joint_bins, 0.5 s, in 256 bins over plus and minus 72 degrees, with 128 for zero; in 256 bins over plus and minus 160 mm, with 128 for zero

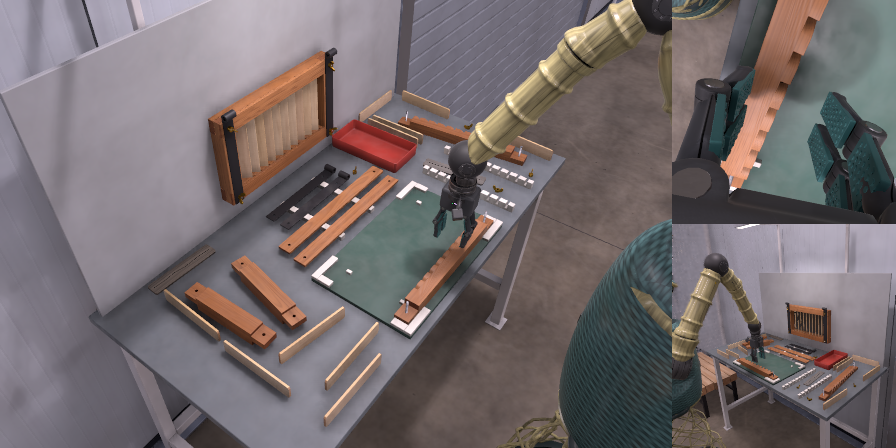R joints 151 -2 24 123 -19 -31 110, 577 -23 98, 1 0 -100, 95 32 1, 58. Torso joints 594. Base. Camera -43 875 1127, 56 -46 -69, -64 -77 0

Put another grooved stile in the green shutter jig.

120 148 121 117 107 116 91 132 129 128 128 128
